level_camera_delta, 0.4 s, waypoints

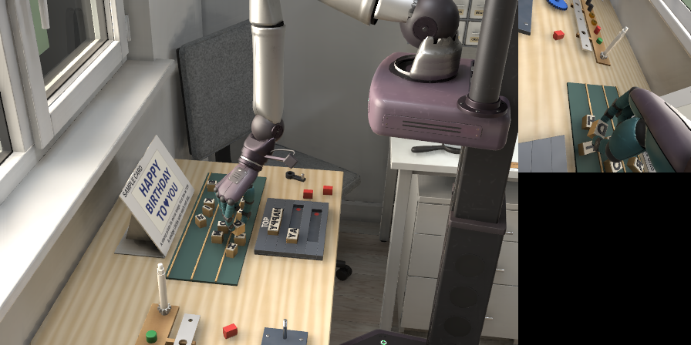R -50 910 1294, 0 100 0, -71 0 -70, 11, tips 16 29 124, 16 65 125, 6 45 63, -10 43 56, -22 42 51. Base. Camera 986, 0 51 86, 100 0 0

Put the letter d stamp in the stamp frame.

R560502529500564500489t501513497i502488496m500500500r500500500l500500500 B500500500
